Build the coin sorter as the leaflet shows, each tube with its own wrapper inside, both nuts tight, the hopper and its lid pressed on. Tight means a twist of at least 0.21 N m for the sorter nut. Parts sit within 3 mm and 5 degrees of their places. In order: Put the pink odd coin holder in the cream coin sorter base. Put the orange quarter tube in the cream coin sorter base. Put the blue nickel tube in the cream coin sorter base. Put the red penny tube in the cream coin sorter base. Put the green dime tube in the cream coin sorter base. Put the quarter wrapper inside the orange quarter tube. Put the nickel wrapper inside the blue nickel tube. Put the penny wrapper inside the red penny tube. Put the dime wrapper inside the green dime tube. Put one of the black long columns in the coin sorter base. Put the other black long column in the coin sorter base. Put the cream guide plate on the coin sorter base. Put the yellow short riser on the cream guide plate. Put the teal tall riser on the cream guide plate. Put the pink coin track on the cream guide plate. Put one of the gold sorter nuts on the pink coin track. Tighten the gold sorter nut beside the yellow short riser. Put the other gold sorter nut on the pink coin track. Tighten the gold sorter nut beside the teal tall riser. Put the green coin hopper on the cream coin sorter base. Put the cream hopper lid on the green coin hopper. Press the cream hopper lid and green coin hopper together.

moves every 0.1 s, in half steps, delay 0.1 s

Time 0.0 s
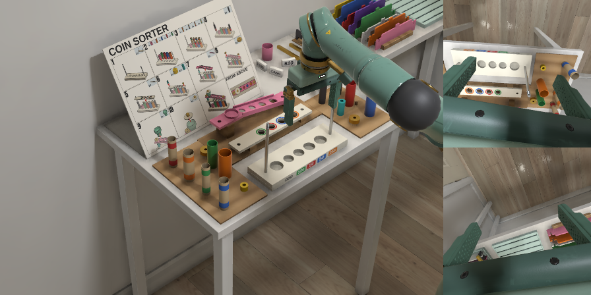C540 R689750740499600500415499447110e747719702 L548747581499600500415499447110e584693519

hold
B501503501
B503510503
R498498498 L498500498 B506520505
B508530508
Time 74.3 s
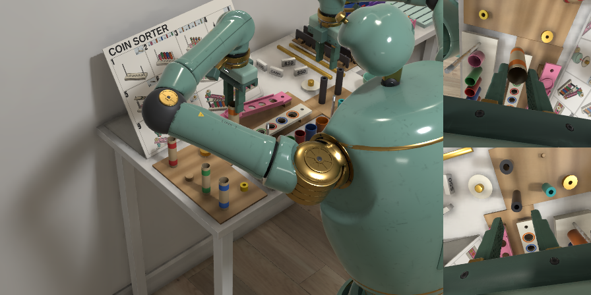C540 R566774672500600499565499424040e638726681 L507763608499600500434500575027e470718545

L567490537e529486561
L568490535
L570494528
L573498524
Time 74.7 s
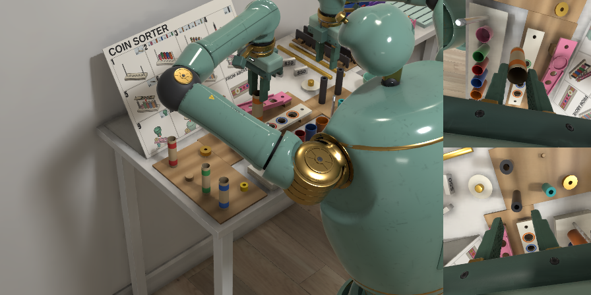C540 R566774672500600499565499424040e638726681 L519761616499600500434500575027e476713559

L575500520
L576500518
L576500516
L576500514
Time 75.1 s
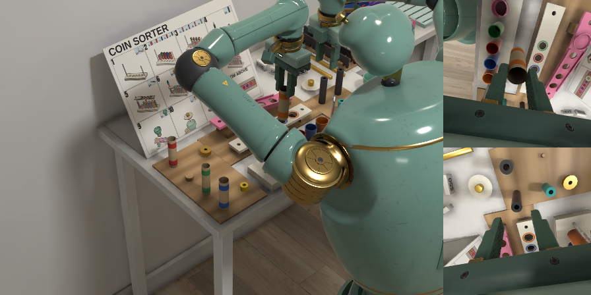C540 R566774672500600499565499424040e638726681 L538761621499600500434500575027e485710569

L576500514
L574502514500500500500
L568508512e545500539
L557514510
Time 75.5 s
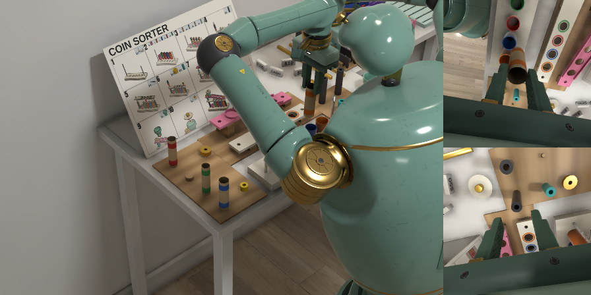C540 R566774672500600499565499424040e638726681 L552761624499600500434500575027e496707579

L539516504
L520514500
L508510499
hold
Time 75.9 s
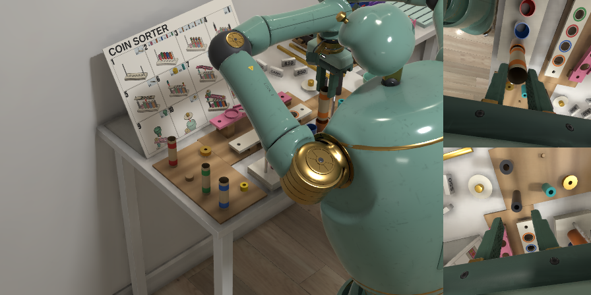C540 R566774672500600499565499424040e638726681 L561765625499600500434499575027e502708584

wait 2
L500500498
L500504498
L500508500
L502510500
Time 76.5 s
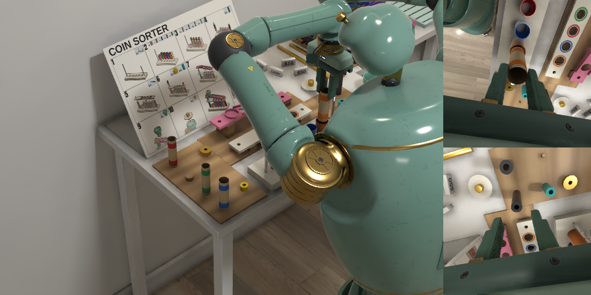C540 R566774672500600499565499424040e638726681 L561766625499600500434500575027e502709585

L502510498
L500510498
L500510500
L500510500
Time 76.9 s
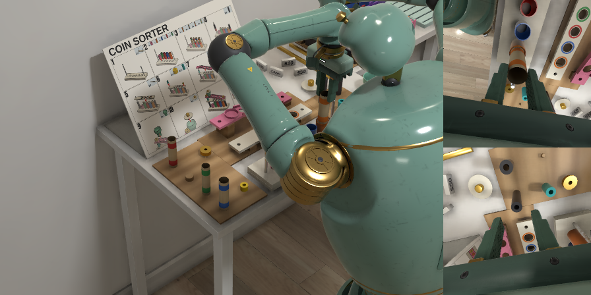C540 R566774672500600499565499424040e638726681 L561768625499600500434499575027e501710585

L502510498
L502508498
L500508498
L500510498
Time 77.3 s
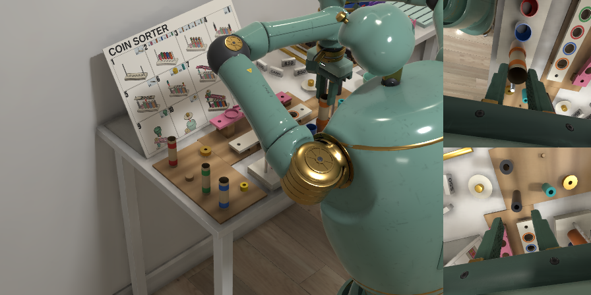C540 R566774672500600499565499424040e638726681 L561770625499600500434500575027e501712586

L500510500
L502510500
L502510498
L500510498
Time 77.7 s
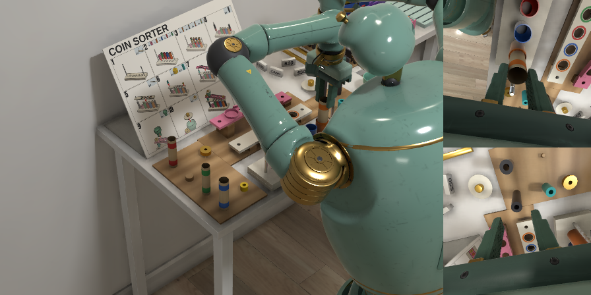C540 R566774672500600499565499424040e638726681 L561772625499600500434499575027e501713586

L500508498
L500508500
L500510500
L500510500
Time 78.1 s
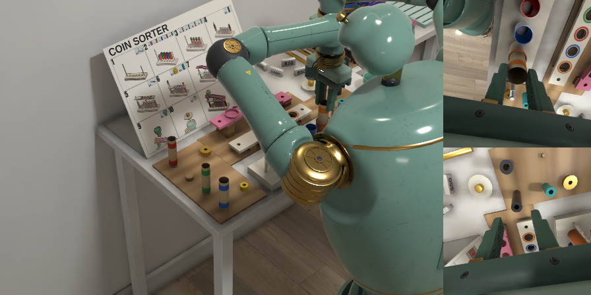C540 R566774672500600499565499424040e638726681 L561775625499600500434500575027e500715587

L500510498
L500510498
L500510500
L502508500
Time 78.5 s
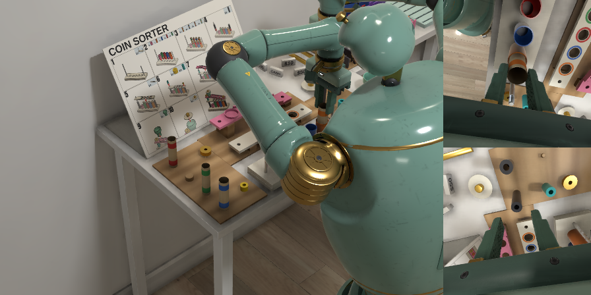C540 R566774672500600499565499424040e638726681 L561778625499600500434499575027e500716587

L502508498
L500510498
L500510498
L502510498
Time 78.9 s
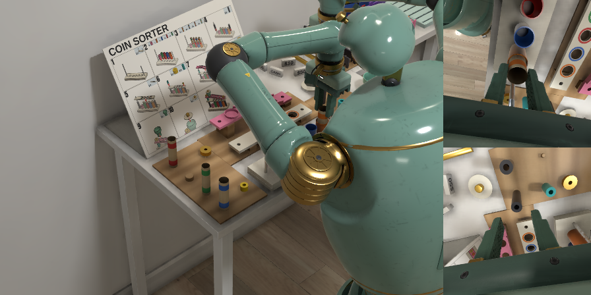C540 R566774672500600499565499424040e638726681 L561780625499600500434499575027e500718587

L502510498
L500510500
L500510500
L500510500
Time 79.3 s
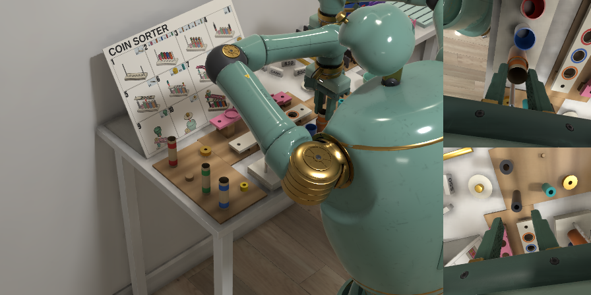C540 R566774672500600499565499424040e638726681 L561782625499600500434500575027e500719588

L502508498
L502508498
L500510500
L500510500e496516502
